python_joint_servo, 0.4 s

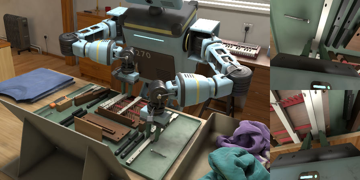R joints 107 18 -96 130 78 -89 112, 291 -34 54, -1 0 -100, 0 -100 0, 27. L joints 103 46 -90 102 80 -82 57, 500 233 24, 0 -1 -100, 0 -100 1, 28. Torso joints 416. Base. Camera 1267 585 649, -77 -45 -44, -53 85 5
right.servo_j([1.863, 0.320, -1.678, 2.268, 1.368, -1.546, 1.954])
right.gripper.move(0.027)
left.servo_j([1.801, 0.811, -1.572, 1.783, 1.393, -1.437, 0.987])
left.gripper.move(0.028)
torso.move(0.416)
base.move(0.000, 0.000, 0.000)

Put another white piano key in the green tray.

right.gripper.move(0.000)
